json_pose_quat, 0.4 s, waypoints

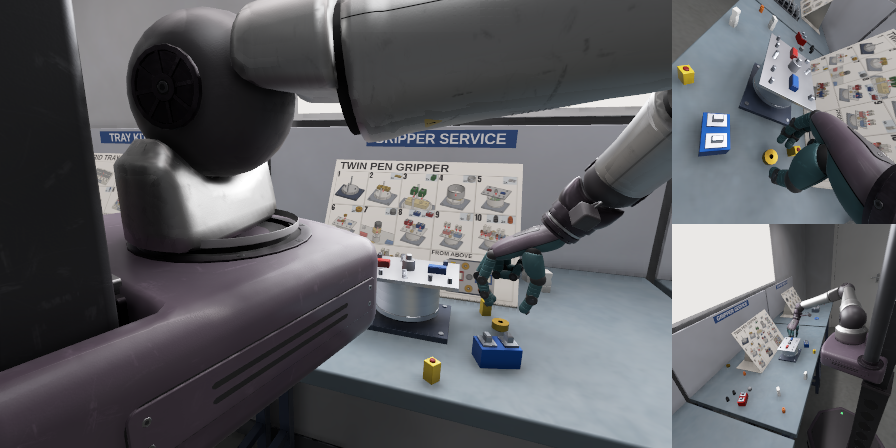R 495 -142 55, 0 0 -100, 0 100 0, 36, tips 15 21 125, 23 72 125, 6 73 125, -10 40 66, -21 39 60. Base. Camera -107 -240 311, 78 58 -23, 60 -80 1
{"arm": {"position": [0.495, -0.142, 0.055], "rotation": [0.000, 0.001, -1.000, -0.002], "gripper": 0.036, "thumb": [0.015, 0.021, 0.125], "index": [0.023, 0.072, 0.125], "middle": [0.006, 0.073, 0.125], "ring": [-0.010, 0.040, 0.066], "little": [-0.021, 0.039, 0.060]}, "base": [0.000, 0.000, 0.000]}

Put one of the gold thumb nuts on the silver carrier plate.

{"arm": {"position": [0.495, -0.138, 0.033], "gripper": 0.037, "little": [-0.022, 0.039, 0.059]}}
